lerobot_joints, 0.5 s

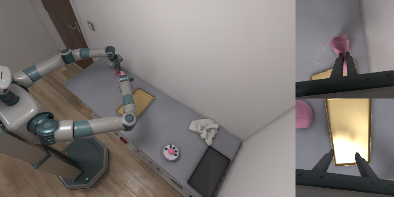R joints 70 37 -74 94 -106 94 64, 641 -218 138, 0 0 -100, -18 -98 0, 73. L joints 84 6 -79 58 -108 88 136, 784 3 224, 18 -1 -98, 98 -9 18, 11. Torso joints 785. Base. Camera 171 -857 1283, 42 37 -83, 64 -77 -1
{"right_j1.pos": 69.5, "right_j2.pos": 36.8, "right_j3.pos": -73.6, "right_j4.pos": 93.9, "right_j5.pos": -106.4, "right_j6.pos": 94.5, "right_j7.pos": 64.2, "right_grip.pos": 57, "left_j1.pos": 83.6, "left_j2.pos": 5.6, "left_j3.pos": -79.3, "left_j4.pos": 58.1, "left_j5.pos": -108.4, "left_j6.pos": 88.0, "left_j7.pos": 136.0, "left_grip.pos": 9, "t1.pos": 784.7, "forward.pos": 0.0, "left.pos": 0.0, "turn_left.pos": 0.0}

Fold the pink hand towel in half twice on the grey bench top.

{"right_j1.pos": 69.5, "right_j2.pos": 36.8, "right_j3.pos": -73.6, "right_j4.pos": 93.9, "right_j5.pos": -106.4, "right_j6.pos": 94.5, "right_j7.pos": 64.2, "right_grip.pos": 57, "left_j1.pos": 83.7, "left_j2.pos": 5.1, "left_j3.pos": -79.4, "left_j4.pos": 57.1, "left_j5.pos": -109.1, "left_j6.pos": 88.0, "left_j7.pos": 139.1, "left_grip.pos": 5, "t1.pos": 784.8, "forward.pos": 0.2, "left.pos": 0.0, "turn_left.pos": 0.0}
